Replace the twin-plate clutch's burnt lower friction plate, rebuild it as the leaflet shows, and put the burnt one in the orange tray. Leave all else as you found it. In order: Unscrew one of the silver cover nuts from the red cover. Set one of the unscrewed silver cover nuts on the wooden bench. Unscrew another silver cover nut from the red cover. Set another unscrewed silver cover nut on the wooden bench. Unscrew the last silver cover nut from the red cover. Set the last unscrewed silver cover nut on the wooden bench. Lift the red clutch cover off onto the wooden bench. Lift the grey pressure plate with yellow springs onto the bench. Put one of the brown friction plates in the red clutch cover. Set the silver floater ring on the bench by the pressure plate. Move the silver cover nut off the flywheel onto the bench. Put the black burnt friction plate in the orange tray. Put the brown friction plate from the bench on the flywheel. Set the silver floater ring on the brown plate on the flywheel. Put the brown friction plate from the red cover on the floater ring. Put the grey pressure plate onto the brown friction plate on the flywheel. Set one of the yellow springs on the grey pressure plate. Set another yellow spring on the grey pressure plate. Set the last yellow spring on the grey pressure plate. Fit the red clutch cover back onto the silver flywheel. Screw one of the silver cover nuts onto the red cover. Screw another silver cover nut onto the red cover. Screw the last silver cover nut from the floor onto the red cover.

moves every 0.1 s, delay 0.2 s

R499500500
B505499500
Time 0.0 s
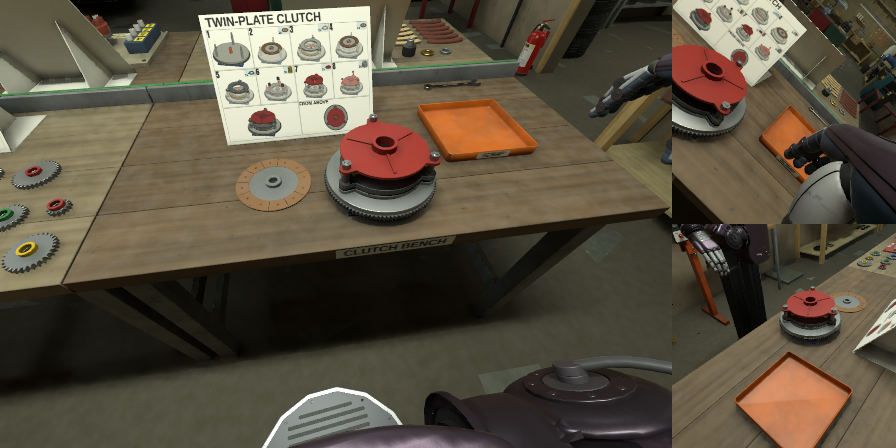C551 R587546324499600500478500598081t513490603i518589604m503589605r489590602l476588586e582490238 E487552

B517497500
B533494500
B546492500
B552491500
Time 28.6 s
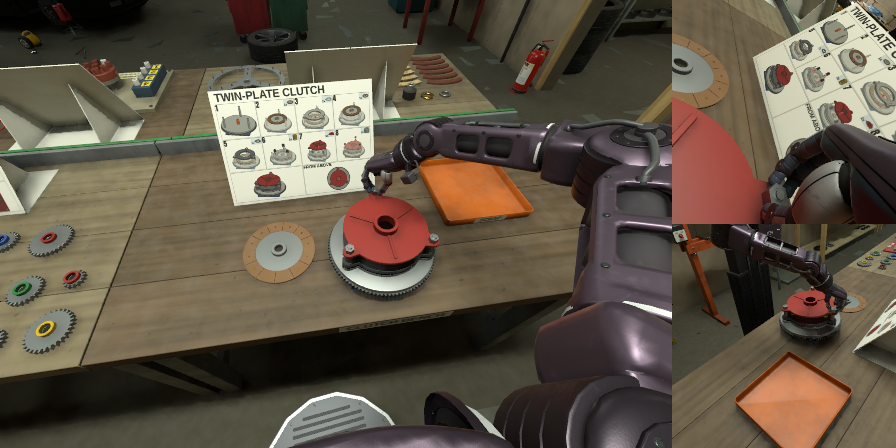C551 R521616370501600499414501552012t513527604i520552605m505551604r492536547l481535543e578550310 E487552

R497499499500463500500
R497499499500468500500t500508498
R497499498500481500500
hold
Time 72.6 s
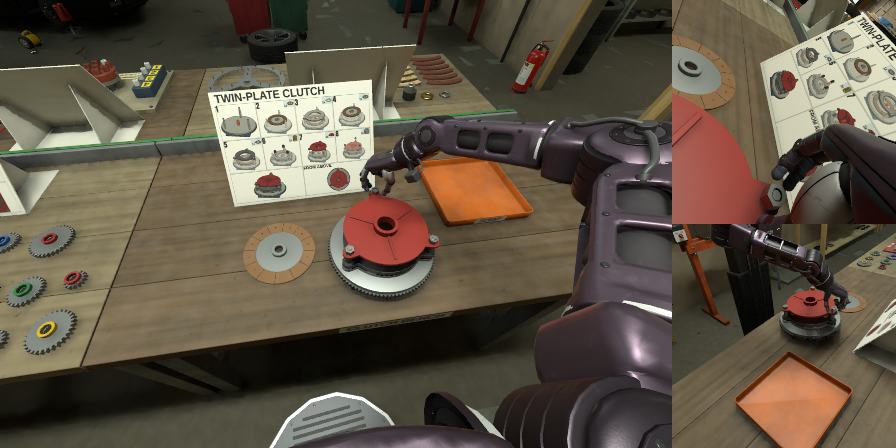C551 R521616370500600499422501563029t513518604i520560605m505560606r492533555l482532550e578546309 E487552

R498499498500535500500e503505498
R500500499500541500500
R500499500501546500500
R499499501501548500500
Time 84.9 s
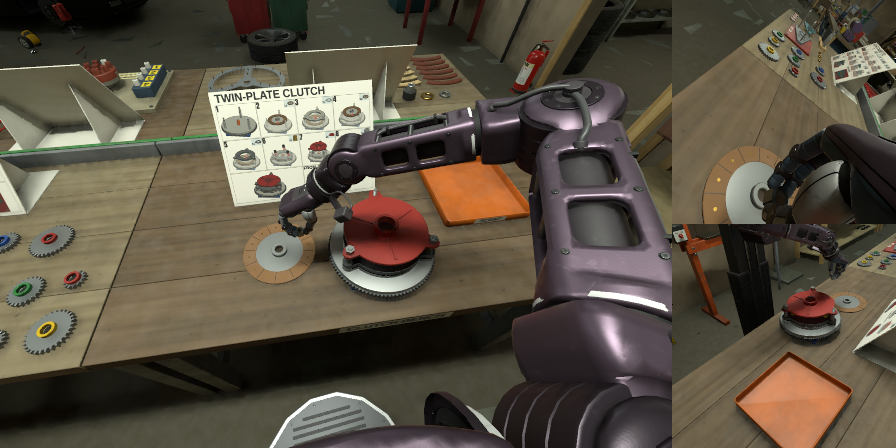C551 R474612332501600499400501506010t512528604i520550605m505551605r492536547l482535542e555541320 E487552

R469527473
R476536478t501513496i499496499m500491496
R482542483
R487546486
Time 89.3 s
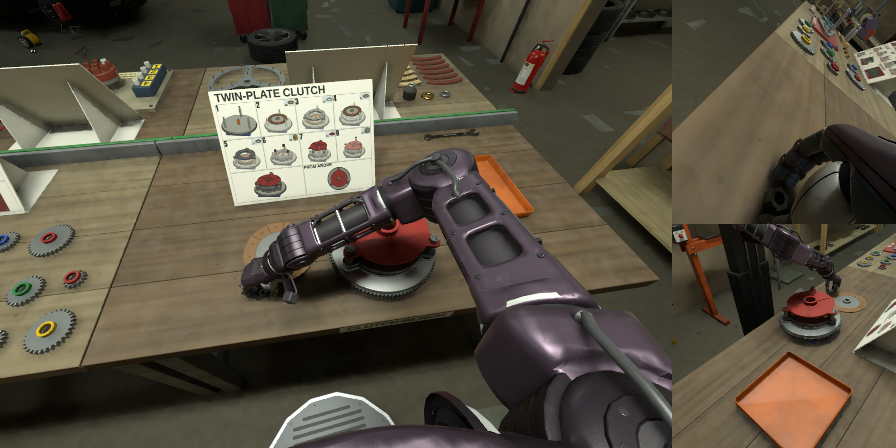C551 R455644316500600499400500506029t512519604i520560605m505560606r492534555l482533549e536567321 E487552

R500482499501501500500
R506473499500506500500e513485502
R513463500500511500500e522482501
R517457501500514500500e525480500
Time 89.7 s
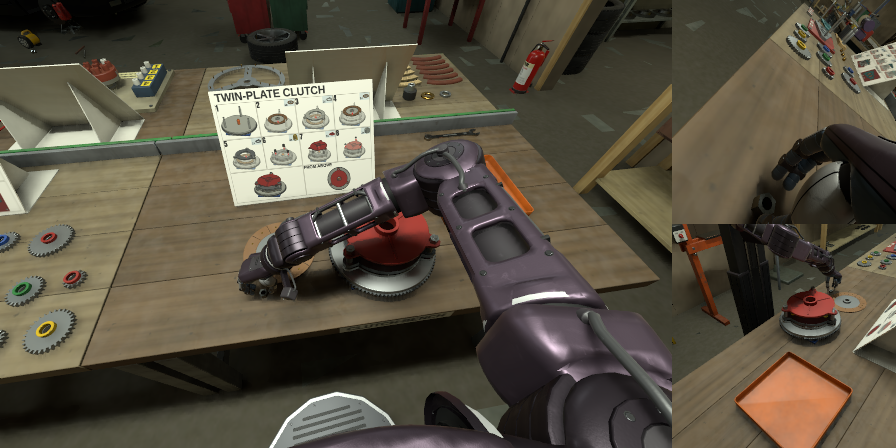C551 R456637316500600499400500508029t512519604i520560605m505560606r492534555l482533550e539561322 E487552

R517457501500515500500
R519460501500514500500
R523462503500514499500
R529470505500515499500
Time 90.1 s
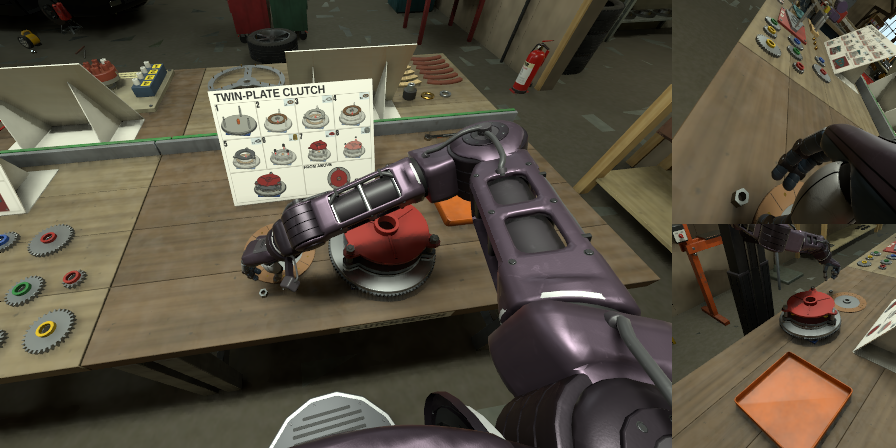C551 R462622317499600499403500525029t512519604i520560605m505560606r492534555l482533550e547555322 E487552

R533479507500517499500
R538487510500518500500
R541492512500517500500e538495484
R542496512500517499500e538495482
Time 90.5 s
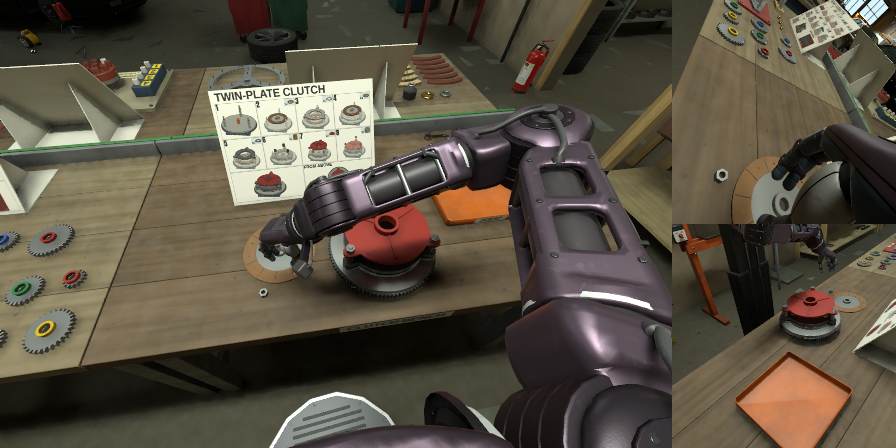C551 R475608319500600499412500548029t512519604i520560605m505560606r492534555l482533550e564549317 E487552

R541498513500517499500e536497481
R538499512500517499500
R533500511500517500500
R527509508500512500500
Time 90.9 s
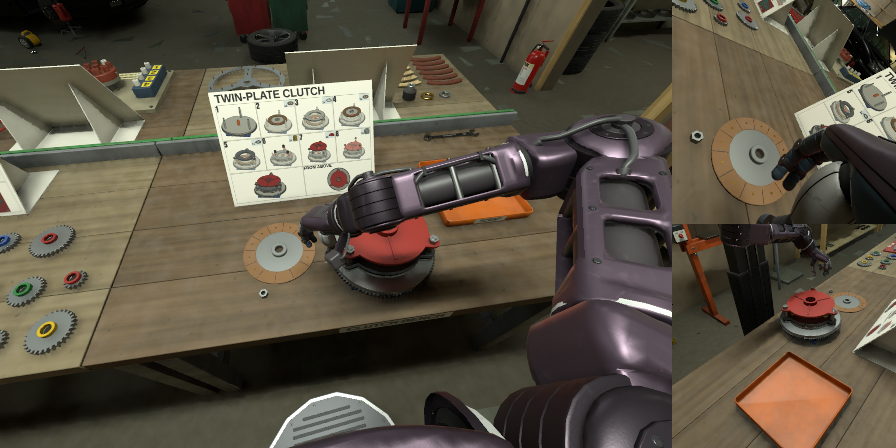C551 R493608325499600500427500568029t512519604i520560605m505560606r492534555l482533550e578549309 E487552

R522517506500506499500
R513514503500502499500
R505506501
hold
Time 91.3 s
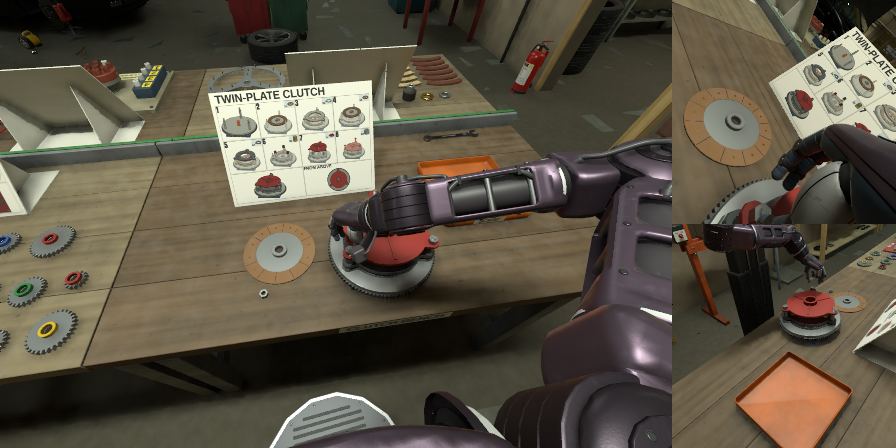C551 R503611328499600499437500578029t512519604i520560605m505560606r492534555l482533550e584552305 E487552

hold
hold
hold
R498504499
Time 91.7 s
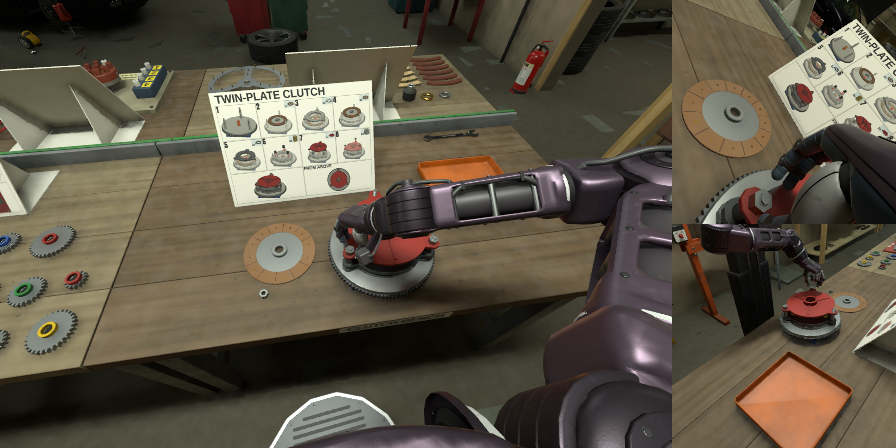C551 R505613328499600499438500578029t512519604i520560605m505560606r492534555l482533550e585552304 E487552

R497508499
R497511498
R497510499
R498507498
hold
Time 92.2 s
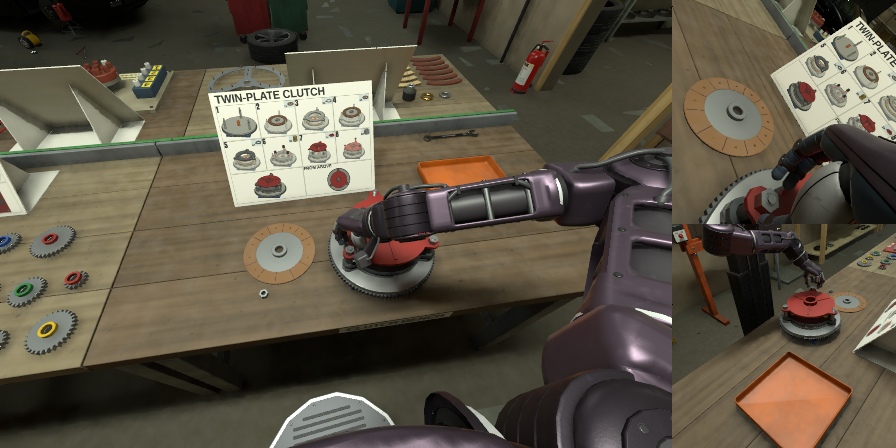C551 R504615328500600499438500578029t512519604i520560605m505560606r492534555l482533550e584554304 E487552

hold
hold
Rt500510500i500490500m500494499
hold
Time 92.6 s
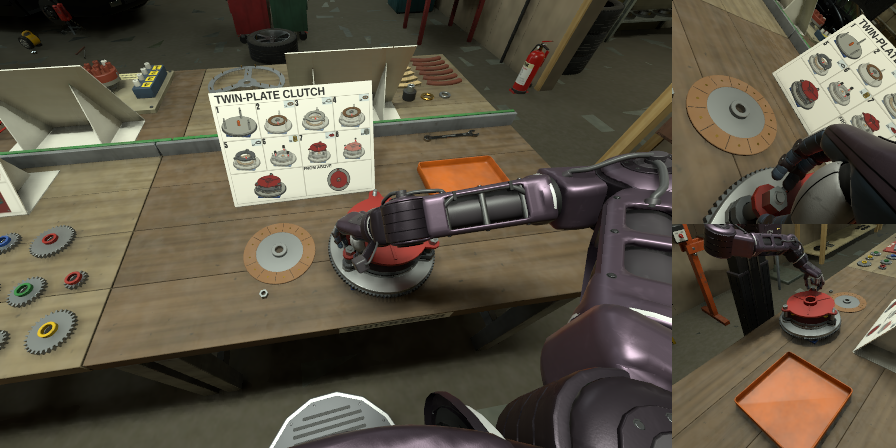C551 R504617328500600499438500578029t512519604i520560605m505560606r492534555l482533550e584555305 E487552

Rt500504500i500495500m500495500
Rt500499500i500497500m500496500
R499500500i500499500m500496500
Rt500504499i499497499m500499499
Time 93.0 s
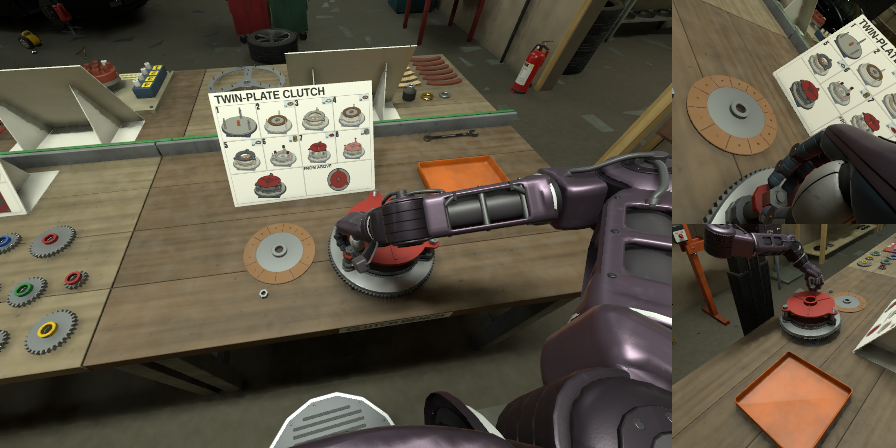C551 R504617328499600499438500578016t512525605i520552606m505554605r492534555l482533550e584555305 E487552

Rt501509498i499496499m500499499r500500498l501500499
Rt501507498i499497499m500500499l501500498
Rr500500497
Ri500496499m500499500l500500498
Rt500506499r500500498l500500498
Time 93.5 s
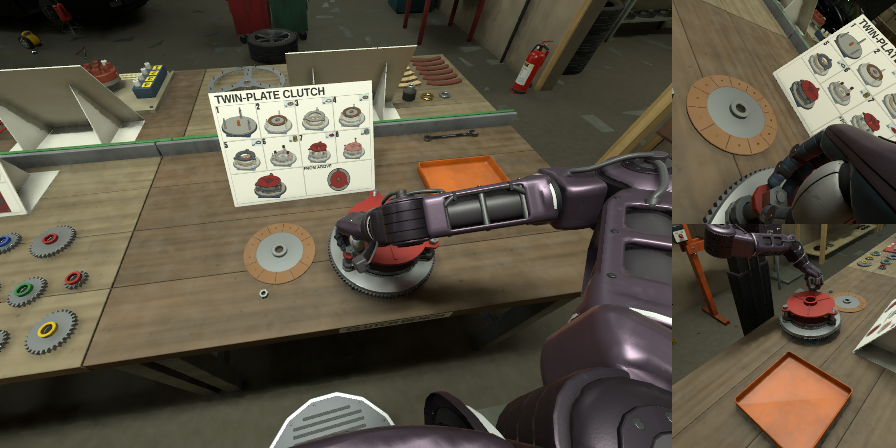C551 R504617328499600499438500578014t513526604i520551605m505552604r492534553l483533548e584555305 E487552

Rr500500498
Rt500507499r500500498l500500498
R499500500500498500500t501508498i499495498m500498499r500501498
R499500500500486500500m500497499l500501498
R499500499500472500500t501510498r500501498e506486496
R500500500500465500500t501510497i499496499m500497499
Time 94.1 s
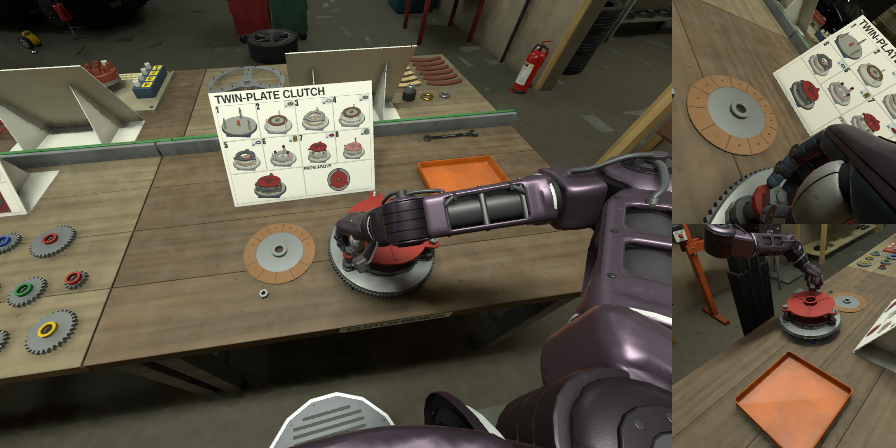C551 R504617328499600499435500576012t512526604i520550605m505552604r492534550l482533545e584554304 E487552

R500500500500463500500t500511497i499496499m500496499l500501499
R499500501500463500500t499511496i499494498m500495498r500501499
R499500501500465500500t498511496e492489506
R499500501500465500500t497511496e493504506
